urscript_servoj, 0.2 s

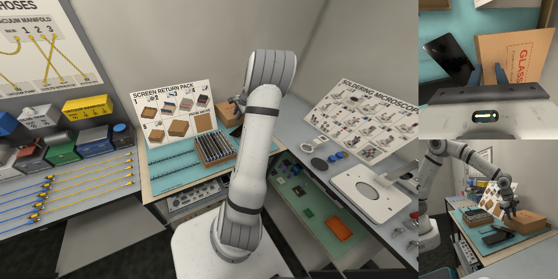R joints 35 29 96 17 43 43, 579 -310 90, 30 3 -95, 95 0 30, 31. Torso joints 380. Base. Head -23 46. Camera -3 119 612, 64 -27 -72, -39 -92 0
servoj([0.6125, 0.5041, 1.6727, 0.2957, 0.7507, 0.7585])
rq_move(184)
set_torso([0.380])
set_base([0.000, 0.000, 0.0000])
set_head([-0.3994, 0.8094])

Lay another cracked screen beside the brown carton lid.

servoj([0.6183, 0.4887, 1.6719, 0.2852, 0.7843, 0.7578])
rq_move(91)
